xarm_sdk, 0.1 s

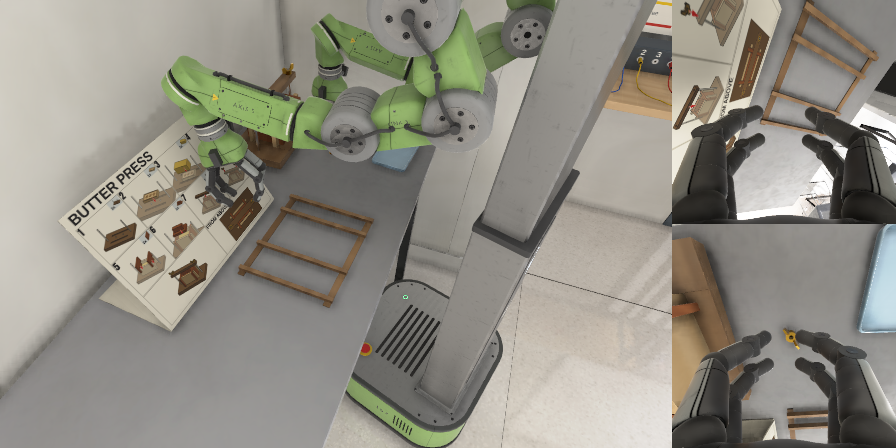R 450 -87 88, 0 0 -100, -98 -19 0, 26, tips 18 -21 147, 18 21 146, -18 21 146, -18 -21 146. L 375 308 160, -27 -7 -96, -78 -57 26, 46, tips 18 30 146, 18 -31 147, -18 -31 146, -18 31 146. Base. Camera -200 742 819, 41 -54 -74, -79 -61 0
right.set_servo_cartesian([449.9, -87.5, 87.5, -180.0, -0.3, -79.3])
right.set_gripper_position(174)
right.move_thumb(18.3, -21.1, 146.8)
right.move_index(18.4, 20.7, 146.2)
right.move_middle(-18.4, 20.7, 146.3)
right.move_ring(-18.4, -20.7, 146.4)
left.set_servo_cartesian([375.4, 308.1, 160.3, 164.9, 5.5, -55.3])
left.set_gripper_position(308)
left.move_thumb(18.5, 30.5, 146.2)
left.move_index(18.4, -31.2, 146.8)
left.move_middle(-18.4, -30.7, 146.3)
left.move_ring(-18.4, 30.5, 146.1)
base.move(0.0, 0.0, 0.0)

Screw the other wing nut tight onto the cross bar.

right.set_servo_cartesian([445.4, -84.9, 77.0, -180.0, -0.3, -69.8])
right.set_gripper_position(171)
right.move_index(18.4, 20.8, 146.1)
right.move_middle(-18.4, 20.4, 146.3)
right.move_ring(-18.4, -20.6, 146.5)
left.set_servo_cartesian([375.4, 308.0, 160.3, 164.9, 5.5, -55.3])
left.move_thumb(18.5, 30.6, 146.2)
left.move_index(18.4, -31.8, 146.1)
left.move_middle(-18.4, -30.8, 146.3)
left.move_ring(-18.4, 30.7, 146.1)
